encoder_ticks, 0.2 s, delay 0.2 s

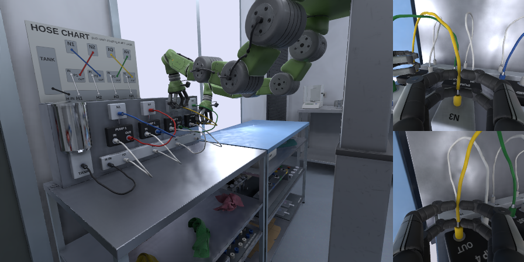R joints 9 32 43 27 151 136 37, 632 -191 982, -4 37 -93, 3 93 37, 3, tips 19 -11 129, 18 9 130, -18 10 130, -18 -11 130. L joints -16 43 50 20 66 -142 -13, 634 -5 1095, 0 -17 -98, -2 98 -17, 3, tips 19 10 130, 18 -9 130, -18 -10 130, -18 9 129. Torso joints 746. Base. Camera -105 750 1163, 63 -75 -18, -77 -64 -5
2148,2416,2542,2355,3765,3600,2465,3,19,-11,129,18,9,130,-18,10,130,-18,-11,130,1867,2535,2621,2278,2799,427,1896,3,19,10,130,18,-9,130,-18,-10,130,-18,9,129,746,0,0,2048

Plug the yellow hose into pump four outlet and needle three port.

2149,2417,2544,2354,3763,3602,2462,25,19,-20,130,18,21,131,-18,21,130,-18,-21,130,1867,2541,2618,2275,2799,427,1896,25,19,21,131,18,-20,131,-18,-25,131,-18,21,131,746,0,0,2048
